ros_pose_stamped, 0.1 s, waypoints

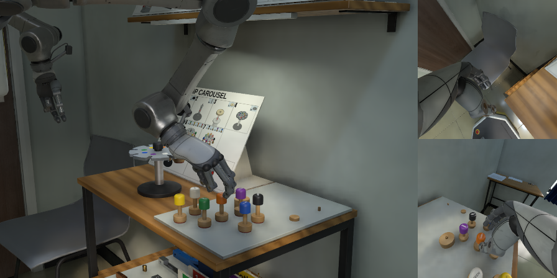R 524 -253 891, 38 -2 -92, 9 -99 6, 41, tips 14 22 134, 26 80 136, 7 80 136, -11 43 72. L 392 374 1000, 9 -50 -86, -20 -86 47, 49, tips 13 -18 134, 26 -84 136, 7 -84 136, -11 -43 72. Base. Camera -112 -1048 1238, 59 77 -22, 79 -61 -1
right_pose: {position: {x: 0.5239, y: -0.2530, z: 0.8907}, orientation: {x: 0.979, y: 0.052, z: 0.194, w: 0.020}}
right_gripper: {position: 0.0414}
right_thumb: {thumb_x: 0.0139, thumb_y: 0.0222, thumb_z: 0.1340}
right_index: {index_x: 0.0258, index_y: 0.0800, index_z: 0.1357}
right_middle: {middle_x: 0.0072, middle_y: 0.0796, middle_z: 0.1356}
right_ring: {ring_x: -0.0106, ring_y: 0.0432, ring_z: 0.0715}
left_pose: {position: {x: 0.3925, y: 0.3742, z: 0.9998}, orientation: {x: 0.962, y: -0.084, z: 0.067, w: 0.252}}
left_gripper: {position: 0.0491}
left_thumb: {thumb_x: 0.0133, thumb_y: -0.0184, thumb_z: 0.1343}
left_index: {index_x: 0.0256, index_y: -0.0838, index_z: 0.1356}
left_middle: {middle_x: 0.0066, middle_y: -0.0836, middle_z: 0.1356}
left_ring: {ring_x: -0.0108, ring_y: -0.0434, ring_z: 0.0717}
base: {forward: 0.0000, left: 0.0000, turn_left: 0.000}

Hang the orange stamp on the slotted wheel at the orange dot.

right_pose: {position: {x: 0.5311, y: -0.2535, z: 0.8727}, orientation: {x: 0.979, y: 0.054, z: 0.197, w: 0.018}}
right_gripper: {position: 0.0420}
right_thumb: {thumb_x: 0.0136, thumb_y: 0.0215, thumb_z: 0.1340}
right_index: {index_x: 0.0258, index_y: 0.0794, index_z: 0.1357}
right_middle: {middle_x: 0.0072, middle_y: 0.0800, middle_z: 0.1356}
right_ring: {ring_x: -0.0106, ring_y: 0.0430, ring_z: 0.0709}
left_pose: {position: {x: 0.3920, y: 0.3744, z: 1.0000}, orientation: {x: 0.962, y: -0.084, z: 0.067, w: 0.253}}
left_gripper: {position: 0.0490}
left_thumb: {thumb_x: 0.0132, thumb_y: -0.0185, thumb_z: 0.1341}
left_index: {index_x: 0.0261, index_y: -0.0838, index_z: 0.1353}
left_middle: {middle_x: 0.0066, middle_y: -0.0837, middle_z: 0.1356}
left_ring: {ring_x: -0.0109, ring_y: -0.0438, ring_z: 0.0715}
base: {forward: 0.0000, left: -0.0002, turn_left: 0.000}
